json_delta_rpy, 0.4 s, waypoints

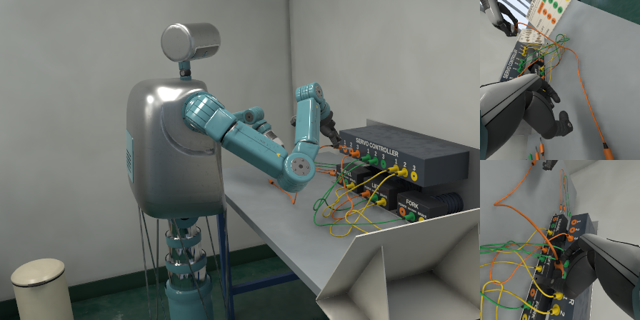R 512 -209 243, 34 -41 -85, 54 82 -18, 4, tips 18 33 106, 18 59 108, 7 45 63. L 449 160 111, 24 8 -97, -30 95 1, 13, tips 18 -27 107, 17 -66 108, 7 -44 74. Base. Camera -282 -1572 653, 30 92 -26, 94 -33 -7

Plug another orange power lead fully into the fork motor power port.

{"right": {"position": {"x": -1.0, "y": 1.0, "z": 0.8}, "rotation": {"roll": -0.1, "pitch": -0.1, "yaw": 0.0}, "grip": 0.00, "thumb": {"thumb_x": 0.5, "thumb_y": 10.0, "thumb_z": -5.2}, "index": {"index_x": 2.1, "index_y": -10.8, "index_z": -6.1}, "middle": {"middle_x": 0.0, "middle_y": 0.0, "middle_z": 0.4}}, "left": {"position": {"x": -0.8, "y": 0.9, "z": 0.3}, "rotation": {"roll": -0.1, "pitch": 0.0, "yaw": 0.0}, "thumb": {"thumb_x": 0.0, "thumb_y": -0.1, "thumb_z": 0.0}, "index": {"index_x": -0.1, "index_y": 0.1, "index_z": -0.1}, "middle": {"middle_x": 0.0, "middle_y": 0.0, "middle_z": 0.2}}, "base": {"forward": 1.9, "left": -6.7, "turn_left": 0.2}}
